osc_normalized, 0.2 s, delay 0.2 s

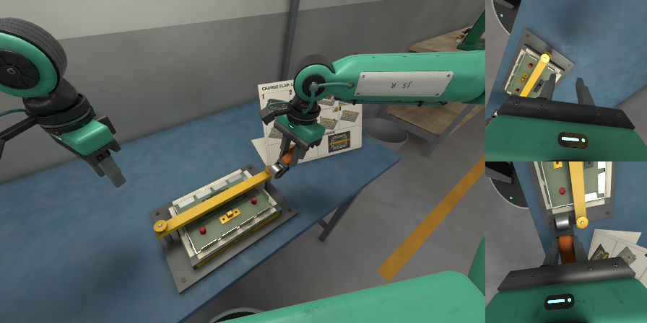R 474 -199 1038, -2 7 -100, 92 39 0, 28. L 422 195 1112, 0 0 -100, 65 76 0, 41. Base. Head -10 45. Camera 134 -15 1396, 69 -12 -71, -17 -98 0

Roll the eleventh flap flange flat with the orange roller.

[-0.006, -0.002, -0.183, 0.096, 0.034, 0.000, 1.00, 0.002, 0.000, -0.001, 0.000, 0.000, 0.000, 0.26, 0.000, 0.000, 0.000, 0.000, 0.000]
